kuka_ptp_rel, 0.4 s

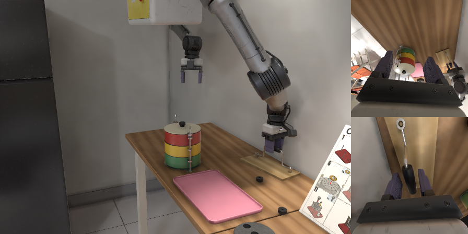R joints 25 24 -65 73 36 -67 -51, 409 -157 80, -1 0 -100, -99 -15 1, 38. L joints 70 63 -124 136 47 -58 -39, 233 252 305, -8 -12 -99, 82 -57 0, 70. Torso joints 622. Base. Camera -415 -1140 562, 36 89 -27, 93 -38 -1

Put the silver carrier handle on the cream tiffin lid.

R: PTP_REL {A1 -0.12, A2 -0.26, A3 -0.10, A4 -0.75, A5 -0.30, A6 0.66, A7 -0.09}
